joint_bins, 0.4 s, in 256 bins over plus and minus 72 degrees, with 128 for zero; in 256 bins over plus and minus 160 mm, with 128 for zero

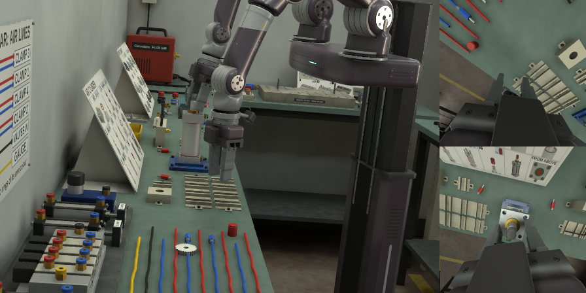R joints -11 20 54 90 7 0 -8, 436 -118 193, 25 5 -97, 20 -98 0, 50. L joints 20 56 31 68 0 25 -1, 474 339 110, 0 0 -100, 34 -94 0, 39. Torso joints 931. Base. Camera 930 1868 543, -27 -93 -22, -96 26 9

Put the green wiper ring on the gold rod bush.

145 112 139 142 120 119 137 136 128 129 128 127 128 129 128 105 128 128 128 128
